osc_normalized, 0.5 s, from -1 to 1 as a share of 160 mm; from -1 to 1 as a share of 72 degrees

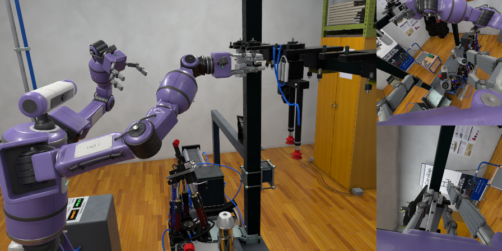R 823 -38 1613, 100 -1 0, 0 -1 -100, 29. L 359 220 1554, 64 -54 -54, -72 -68 -17, 128. Camera 448 -1118 1718, 9 95 -29, 99 -12 -6

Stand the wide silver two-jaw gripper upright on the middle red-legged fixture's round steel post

[-0.054, -0.002, 0.029, 0.000, 0.000, 0.000, 1.00, 0.000, 0.000, 0.000, 0.000, 0.000, 0.000, -1.00]
